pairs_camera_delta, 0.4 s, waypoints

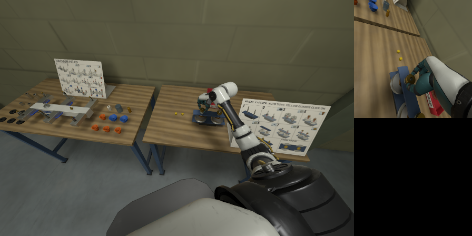R 160 -59 769, 0 64 77, -64 -59 50, 15, tips 15 25 125, 15 65 126, 6 45 63, -10 43 56, -22 41 50. Base. Head -22 50. Camera 692, 0 -64 -77

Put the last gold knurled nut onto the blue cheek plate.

position x=+0 y=+2 z=+2 grip=-15 thumb thumb_x=+2 thumb_y=+11 thumb_z=-2 index index_x=+1 index_y=-10 index_z=-2 ring ring_x=+0 ring_y=-1 ring_z=+0 little little_x=+1 little_y=+0 little_z=+0 | base forward=+0 left=+0 turn_left=+0.0
